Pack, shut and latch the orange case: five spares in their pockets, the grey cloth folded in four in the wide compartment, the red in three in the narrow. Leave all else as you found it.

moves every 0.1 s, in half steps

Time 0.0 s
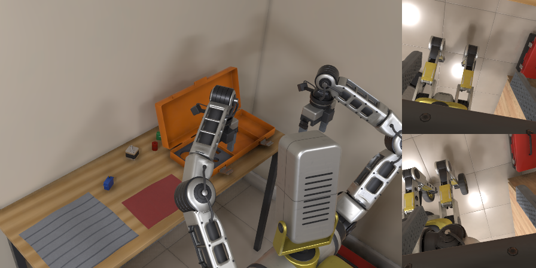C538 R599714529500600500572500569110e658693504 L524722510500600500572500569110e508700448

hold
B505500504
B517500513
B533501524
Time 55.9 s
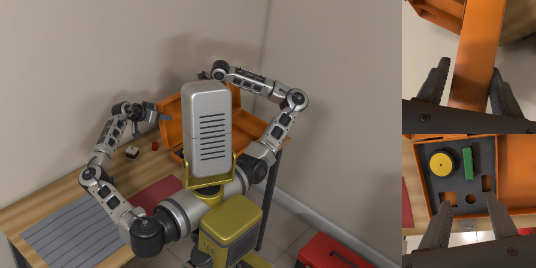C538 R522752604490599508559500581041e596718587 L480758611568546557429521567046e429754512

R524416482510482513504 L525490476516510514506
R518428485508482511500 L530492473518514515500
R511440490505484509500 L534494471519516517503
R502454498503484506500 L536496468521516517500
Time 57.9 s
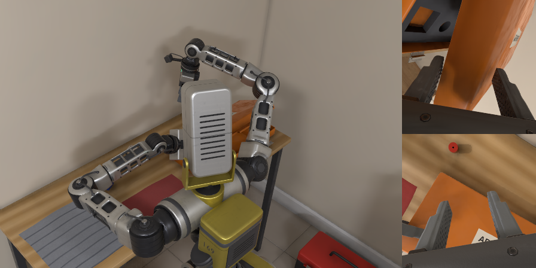C538 R492741617480598501502500600045e569706591 L513770581568546557497425566061e422760504

R452558493499492494500 L511516490512508510500
R452568489501492496500
R451576485501492496500
R451582483501492494500 L500500500
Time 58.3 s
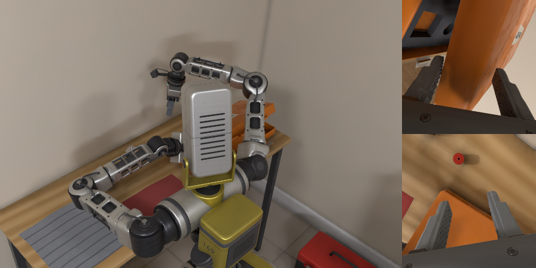C538 R481756614484599500495500600045e560708593 L514772580568546557501422563061e422760504

R451584481501492494500
R455582483499494496500
R461578484500494498500
R472570488500496498500
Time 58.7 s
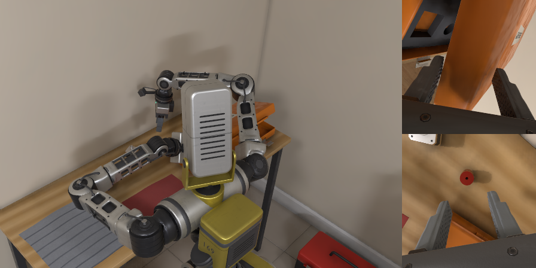C538 R472774611488599499490500600045e549712595 L514772580568546557501422563061e422761504

R478562491
R487554496500500500500
R494550499
R496546501e494522511
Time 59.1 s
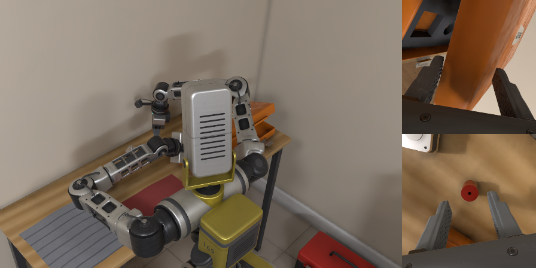C538 R469786610488599499490500600045e545716597 L514772580568546557501422563061e422761504

R496544499
R498540500
R498534500
R498524500
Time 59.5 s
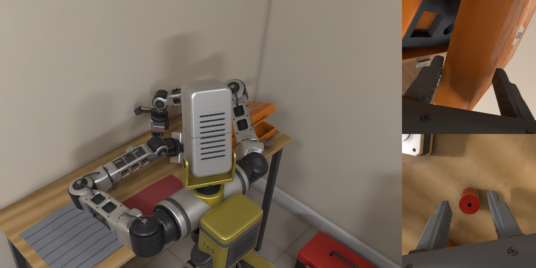C538 R468794610488599499490500600045e544719599 L514772580568546557501422563061e422760504

R500518500
R500508500
hold
hold
R500500500500500500495
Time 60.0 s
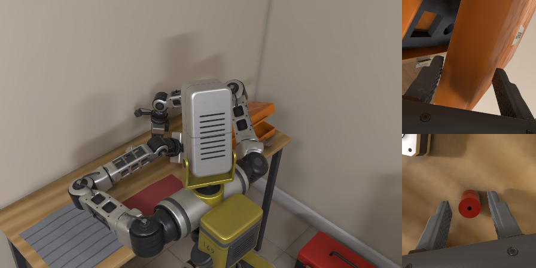C538 R468795610488599499490500600045e543720599 L514772580568546557501422563061e422760504

hold
R500500500500500500495
hold
R500500500500500500495
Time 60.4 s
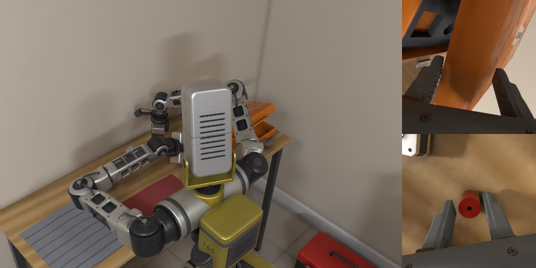C538 R468796610488599499490500600035e543720599 L514772580568546557501422563061e422760504

hold
R500500500500500500495
hold
R500500500500500500495
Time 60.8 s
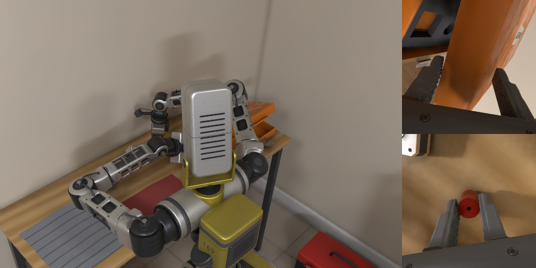C538 R468796610488599499490500600025e543720599 L514772580568546557501422563061e422760504

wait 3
R500500500500500500495
hold
hold
R500488500500500500504 L500498502
R502472500 L498496502500502500500
